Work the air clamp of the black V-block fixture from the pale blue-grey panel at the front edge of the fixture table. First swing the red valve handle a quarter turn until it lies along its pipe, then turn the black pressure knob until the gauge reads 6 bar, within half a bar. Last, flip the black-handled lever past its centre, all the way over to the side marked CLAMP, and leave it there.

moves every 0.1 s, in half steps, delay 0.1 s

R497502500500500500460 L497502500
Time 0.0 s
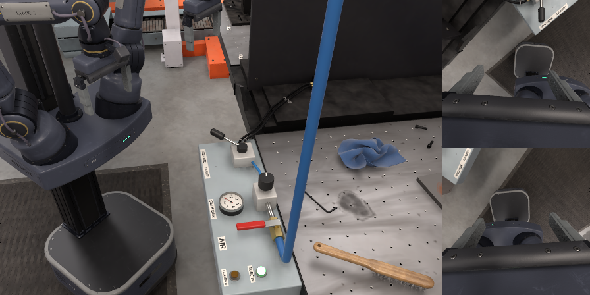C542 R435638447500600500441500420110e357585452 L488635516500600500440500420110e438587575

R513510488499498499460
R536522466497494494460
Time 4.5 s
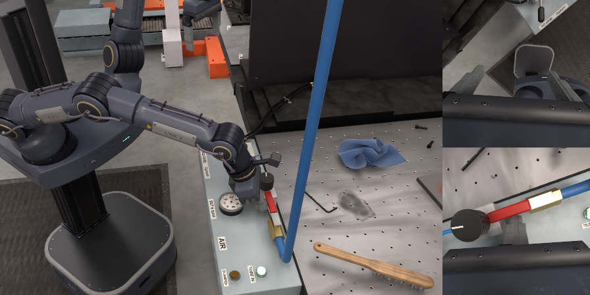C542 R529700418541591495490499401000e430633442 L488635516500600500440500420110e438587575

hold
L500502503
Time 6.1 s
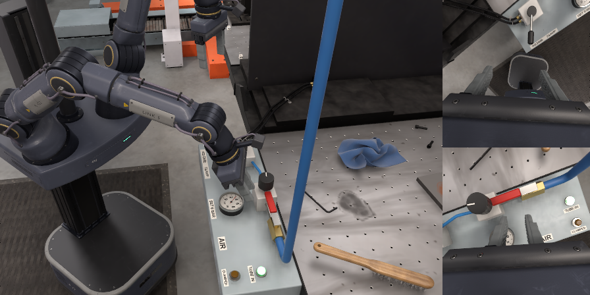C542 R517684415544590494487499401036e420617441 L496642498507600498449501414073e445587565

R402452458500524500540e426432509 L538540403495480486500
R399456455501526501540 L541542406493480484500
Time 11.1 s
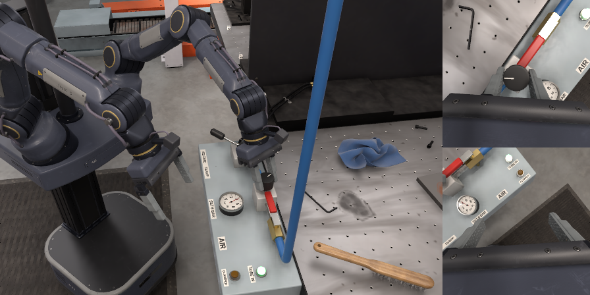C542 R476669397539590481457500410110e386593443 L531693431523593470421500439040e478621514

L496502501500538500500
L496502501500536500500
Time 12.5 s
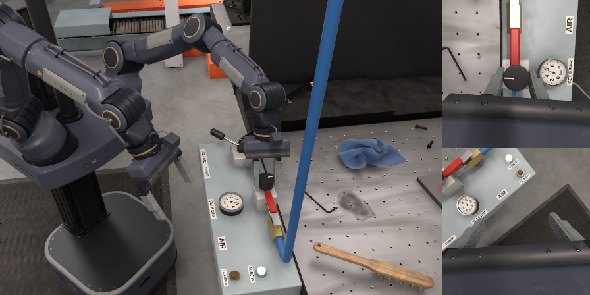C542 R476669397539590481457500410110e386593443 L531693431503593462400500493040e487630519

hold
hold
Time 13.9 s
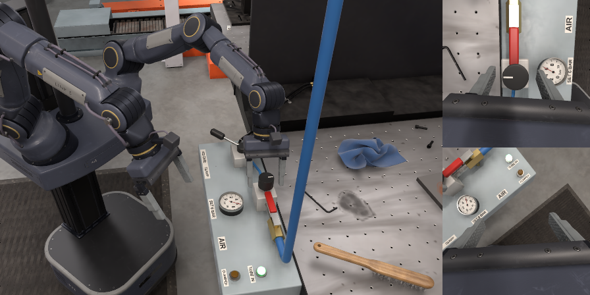C542 R476669397539590481457500410110e386593443 L530693431502593462400500494070e487630519

hold
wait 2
L495470521500498500460
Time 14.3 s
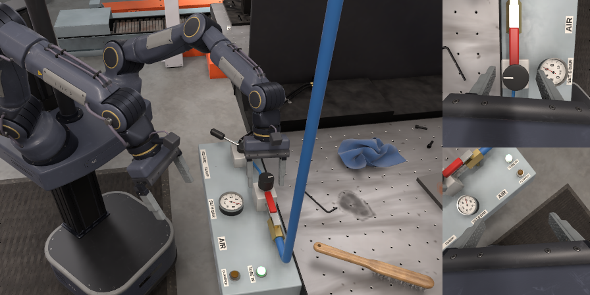C542 R476669397539590481457500410110e386593443 L530694431502593462400500493070e487630519

L490442542501496501460e495458541
L481432565501488501460e488438560
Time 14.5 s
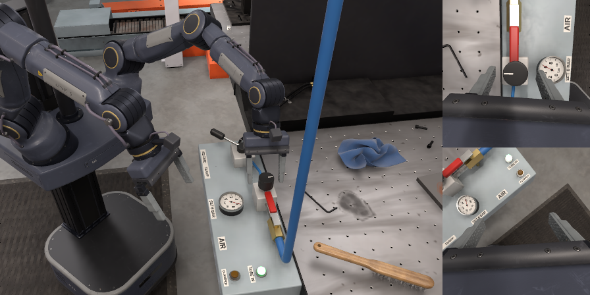C542 R476669397539590481457500410110e386593443 L530689433503593463400500492070e486628520

L472442578504480502500e475428570
L463452589504474502460
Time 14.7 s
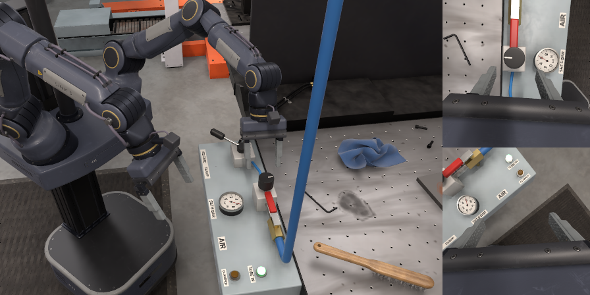C542 R476669397539590481457500410110e386593443 L528682441504593463401499487060e485621527

L458466595506472503460
L453478599506468503462
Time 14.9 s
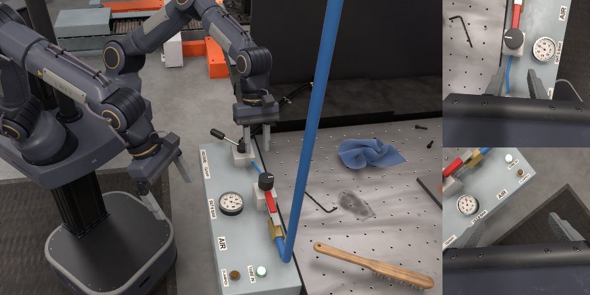C542 R476669397539590481457500410110e386593443 L524678450507593465403499477032e482613535

L450488602507466504500
L448498599507468504500
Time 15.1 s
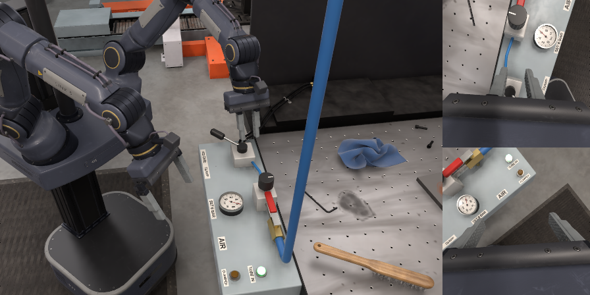C542 R476669397539590481457500410110e387593443 L519676461511594468406499466030e476605544

L446506597508468503500
L446516595507468502500
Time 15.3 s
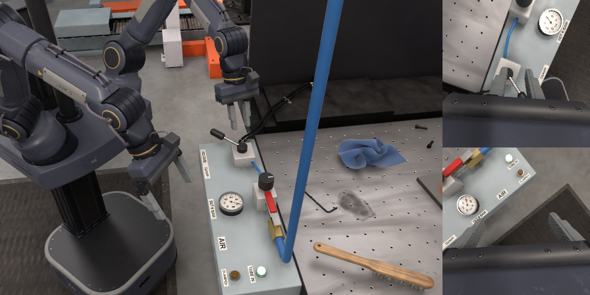C542 R476669397539590481457500410110e387593443 L514675471513595472411499455030e469599551

L446524595506470503500
L449542586506472503500
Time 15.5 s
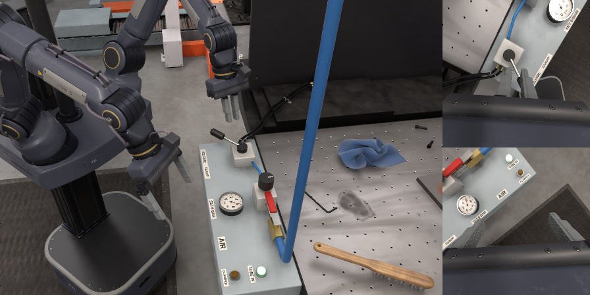C542 R476669397539590481457500410110e387593443 L508677482516596476417500444007e463595557

L454558571506478503500
L469572543504488502500
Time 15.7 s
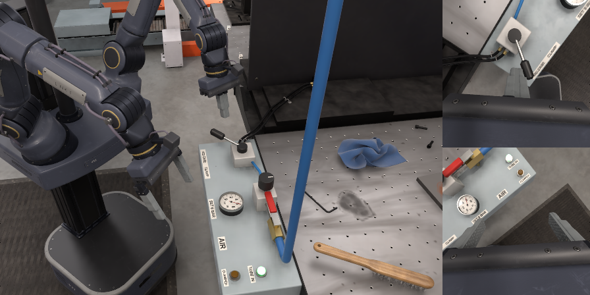C542 R476669397539590481457500410110e387593443 L503682490517596479423500436000e457592562

L485576519501496501500
L499566501
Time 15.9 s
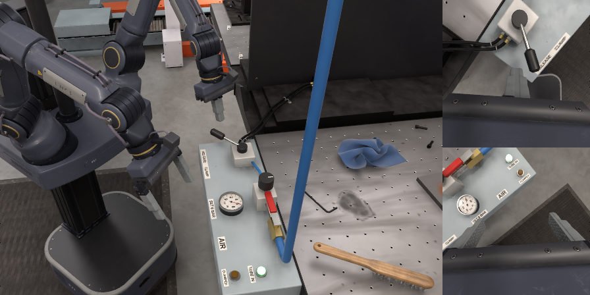C542 R476669397539590481457500410110e387593443 L500690494517597480425500434000e456592563

L504550496500500500500
L503528494
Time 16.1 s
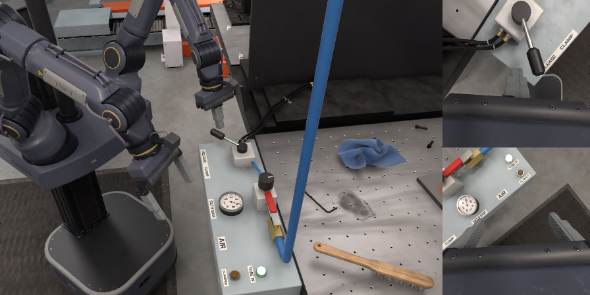C542 R476669397539590481457500410110e387593443 L501696494517597481425500434000e459593561

hold
hold
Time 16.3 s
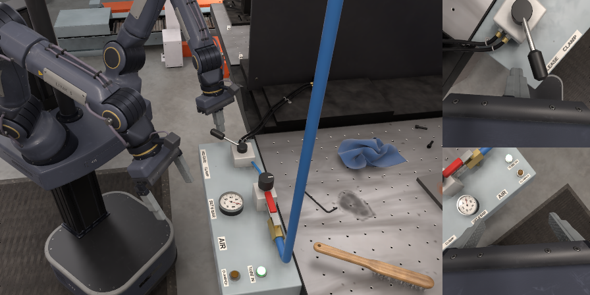C542 R476669397539590481457500410110e387593443 L501699493517597481425500434000e461594559

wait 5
L499502499
hold
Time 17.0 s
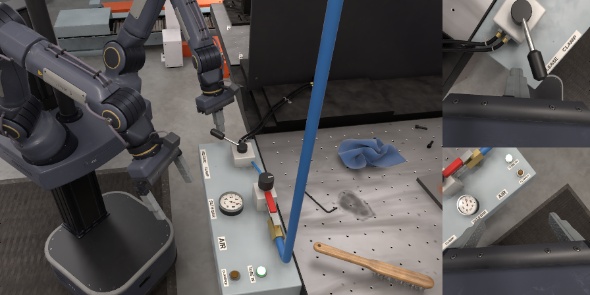C542 R476669397539590481457500410110e387593443 L501698493517597480425500434000e461594559

hold
hold
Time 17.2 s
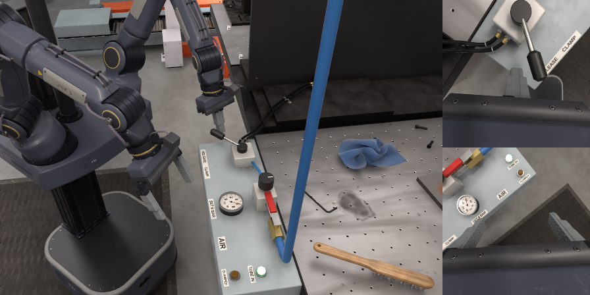C542 R476669397539590481457500410110e387593443 L501699493517597480425500434000e462594558

L489500488
L481500474
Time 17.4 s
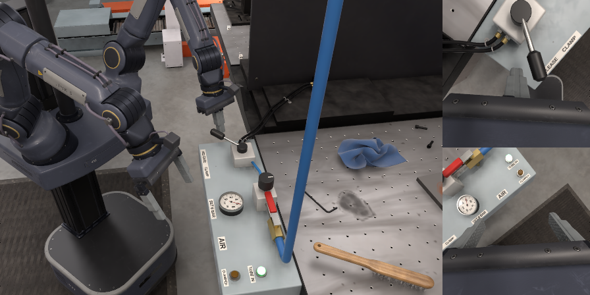C542 R476669397539590481457500410110e387593443 L501699493517597480425500434000e462594558

L477500461
L479500454
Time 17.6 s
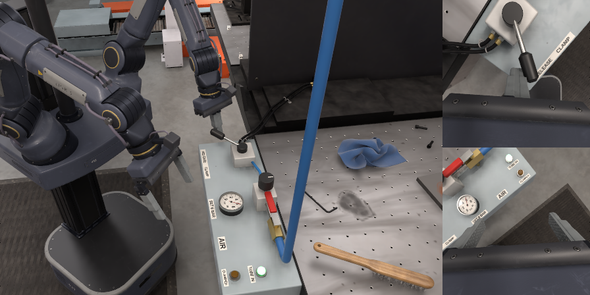C542 R476669397539590481457500410110e387593443 L499698490517597481425500434000e462594557

L480500441
L488500435e518512464
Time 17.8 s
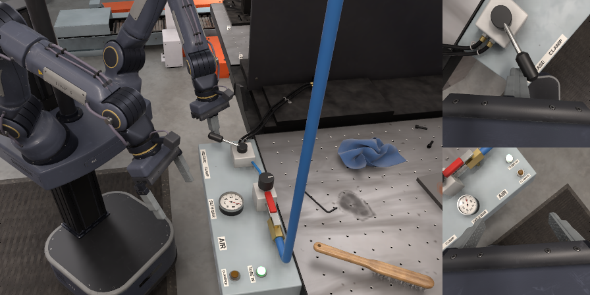C542 R476669398539590481457500410110e387593443 L497698485517597481425500434000e462594554

L499500438
L506500442
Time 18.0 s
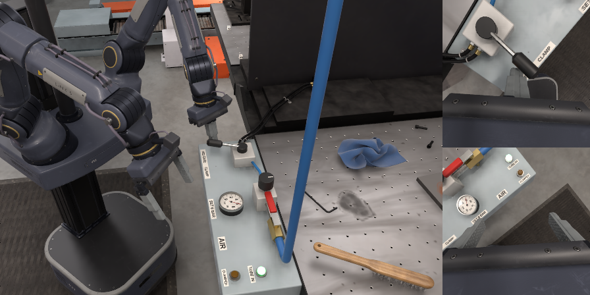C542 R476669397539590481457500410110e387593443 L496698478517597481425500434000e464596549

L511498451
L512498461
